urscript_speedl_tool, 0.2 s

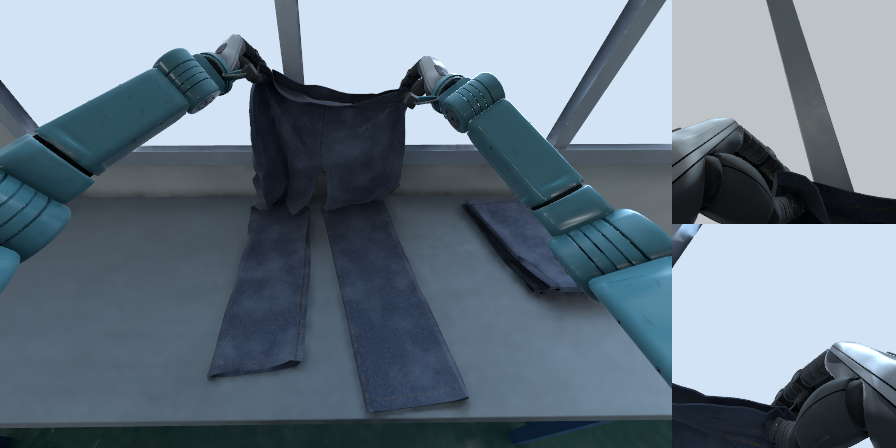R 165 109 622, -33 55 77, 18 -76 62, 0, tips 15 43 122, 21 57 125, 4 55 124. L -167 71 625, 41 50 76, 25 74 -62, 0, tips 15 -42 122, 20 -55 125, 4 -54 124. Base. Head 0 40. Camera 489, 0 64 77, 100 0 0

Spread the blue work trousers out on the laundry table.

speedl(in_tool([-0.016, -0.039, 0.020, 0.00, 0.00, 0.00]), a=5) # right
rq_move(255) # right
set_thumb([0.000, 0.000, 0.000]) # right
set_index([0.000, 0.000, 0.000]) # right
set_middle([0.000, 0.000, 0.000]) # right
speedl(in_tool([-0.020, 0.037, 0.017, 0.00, 0.00, 0.00]), a=5) # left
rq_move(255) # left
set_thumb([0.000, 0.000, 0.000]) # left
set_index([0.000, 0.000, 0.000]) # left
set_middle([0.000, 0.000, 0.000]) # left
set_base([0.000, 0.000, 0.00])
set_head([0.00, 0.00])
